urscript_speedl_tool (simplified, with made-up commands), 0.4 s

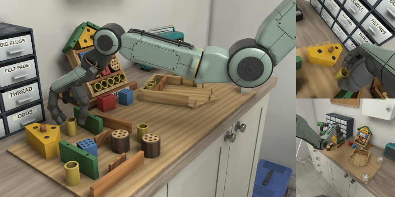R -218 407 789, 0 100 0, -97 0 26, 43, tips 20 25 149, 31 87 150, 8 87 150, -13 48 80. Base. Camera 469, 0 40 92, 100 0 0

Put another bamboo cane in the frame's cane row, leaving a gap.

speedl(in_tool([0.000, 0.000, 0.001, 0.00, 0.00, 0.00]), a=5)
rq_move(181)
set_thumb([0.000, 0.013, 0.000])
set_index([0.000, -0.012, 0.000])
set_middle([0.000, -0.012, 0.000])
set_ring([0.000, 0.000, 0.000])
set_base([0.000, 0.000, 0.000])
